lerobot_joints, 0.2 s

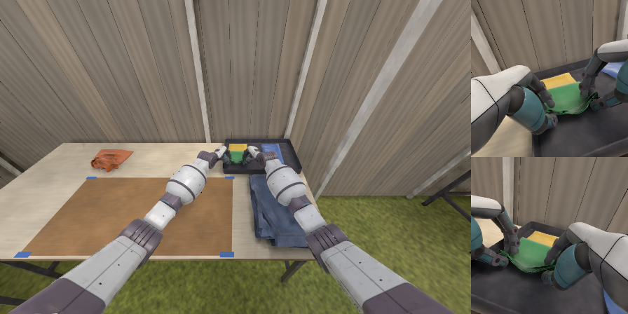R joints 42 13 -28 66 29 -36 21, 887 -65 833, 25 39 -89, 96 0 28, 14, tips 21 41 153, 30 76 155, 6 75 154. L joints 44 14 -35 66 27 -34 31, 887 44 834, 26 -39 -88, -96 -1 -28, 14, tips 22 -41 153, 30 -75 154, 6 -75 154. Torso joints 562. Base. Head 0 42. Camera 120 0 1550, 74 0 -67, 0 -100 0
{"right_j1.pos": 42.3, "right_j2.pos": 12.6, "right_j3.pos": -27.5, "right_j4.pos": 65.9, "right_j5.pos": 29.0, "right_j6.pos": -35.6, "right_j7.pos": 21.4, "right_grip.pos": 12, "right_thumb_x.pos": 21.5, "right_thumb_y.pos": 40.6, "right_thumb_z.pos": 153.1, "right_index_x.pos": 29.8, "right_index_y.pos": 75.5, "right_index_z.pos": 154.5, "right_middle_x.pos": 5.8, "right_middle_y.pos": 75.3, "right_middle_z.pos": 154.5, "left_j1.pos": 44.4, "left_j2.pos": 14.3, "left_j3.pos": -34.7, "left_j4.pos": 65.9, "left_j5.pos": 26.6, "left_j6.pos": -33.8, "left_j7.pos": 30.6, "left_grip.pos": 12, "left_thumb_x.pos": 21.8, "left_thumb_y.pos": -40.5, "left_thumb_z.pos": 152.9, "left_index_x.pos": 29.8, "left_index_y.pos": -75.4, "left_index_z.pos": 154.2, "left_middle_x.pos": 6.0, "left_middle_y.pos": -75.3, "left_middle_z.pos": 154.0, "t1.pos": 562.3, "forward.pos": 0.0, "left.pos": 0.0, "turn_left.pos": 0.0, "pan.pos": -0.1, "tilt.pos": 42.0}

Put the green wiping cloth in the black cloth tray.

{"right_j1.pos": 41.7, "right_j2.pos": 12.7, "right_j3.pos": -27.4, "right_j4.pos": 66.9, "right_j5.pos": 28.6, "right_j6.pos": -35.9, "right_j7.pos": 21.8, "right_grip.pos": 16, "right_thumb_x.pos": 21.5, "right_thumb_y.pos": 36.6, "right_thumb_z.pos": 153.1, "right_index_x.pos": 29.8, "right_index_y.pos": 79.5, "right_index_z.pos": 154.5, "right_middle_x.pos": 5.8, "right_middle_y.pos": 79.3, "right_middle_z.pos": 154.5, "left_j1.pos": 43.8, "left_j2.pos": 14.6, "left_j3.pos": -34.5, "left_j4.pos": 66.9, "left_j5.pos": 26.2, "left_j6.pos": -34.2, "left_j7.pos": 31.0, "left_grip.pos": 16, "left_thumb_x.pos": 21.8, "left_thumb_y.pos": -36.5, "left_thumb_z.pos": 152.9, "left_index_x.pos": 29.8, "left_index_y.pos": -79.4, "left_index_z.pos": 154.2, "left_middle_x.pos": 6.0, "left_middle_y.pos": -79.3, "left_middle_z.pos": 154.0, "t1.pos": 562.3, "forward.pos": -0.1, "left.pos": 0.0, "turn_left.pos": 0.0, "pan.pos": -0.1, "tilt.pos": 41.9}
